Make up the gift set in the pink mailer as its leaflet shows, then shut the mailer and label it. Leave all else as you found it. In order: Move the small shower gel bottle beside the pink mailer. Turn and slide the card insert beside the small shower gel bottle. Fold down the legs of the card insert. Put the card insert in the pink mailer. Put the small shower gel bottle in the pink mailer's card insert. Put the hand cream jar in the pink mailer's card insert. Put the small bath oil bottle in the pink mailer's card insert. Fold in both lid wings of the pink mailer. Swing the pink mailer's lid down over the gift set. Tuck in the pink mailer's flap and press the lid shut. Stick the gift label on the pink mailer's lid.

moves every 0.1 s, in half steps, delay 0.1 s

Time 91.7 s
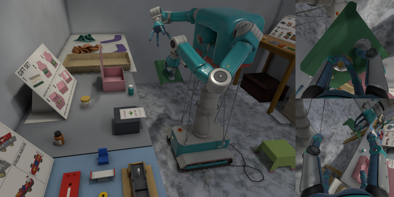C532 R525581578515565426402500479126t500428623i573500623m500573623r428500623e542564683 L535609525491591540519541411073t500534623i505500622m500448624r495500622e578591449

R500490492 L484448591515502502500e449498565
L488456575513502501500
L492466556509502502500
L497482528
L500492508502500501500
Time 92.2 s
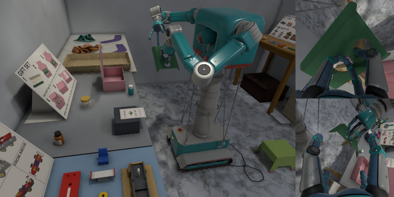C532 R525580577515565425402500480126t500428623i573500623m500573623r428500623e542564682 L532600542491587549517550415073t500534623i505500622m500448624r495500622e568589461

hold
R502498501500502500500
R502498501
hold
hold
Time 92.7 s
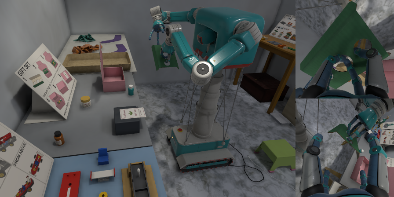C532 R525580578515564425402500481126t500428623i573500623m500573623r428500623e542564683 L532600543490586549517550415073t500534623i505500622m500448624r495500622e568589461

hold
hold
hold
hold
B503500500
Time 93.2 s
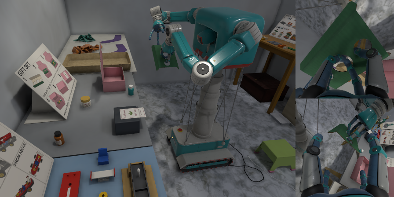C532 R525580577515564425402500481126t500428623i573500623m500573623r428500623e542564683 L532600543490586549517550415073t500534623i505500622m500448624r495500622e568589461

B511500500
L502498500 B523500500
B536500500
B546500499
B554500498
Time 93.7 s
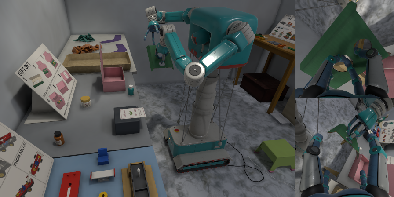C532 R513579575514565425402499481126t500428623i573500623m500573623r428500623e528564680 L520599540489586549516550415073t500534623i505500622m500448624r495500622e554589458

B560500498
B564500497
B564500497
B562499498
B558499498
